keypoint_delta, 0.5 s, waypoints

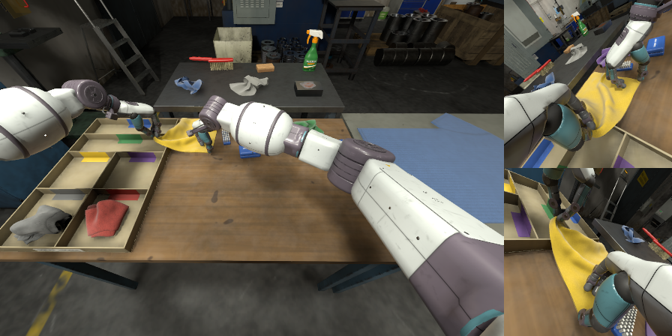R -202 583 612, 0 100 0, -58 0 82, 37, tips 21 29 153, 30 87 154, 6 88 154. L -412 516 610, 0 100 0, -55 0 -83, 0, tips 20 -57 150, 32 -69 154, 6 -62 151. Base. Head 0 50. Camera 1407, 0 77 64, 100 0 0

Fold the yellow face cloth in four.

R501506500502499497497499504t500500500i500501501m500499500 L500500500t504483492i497516493m500502499 B500500500 E499500
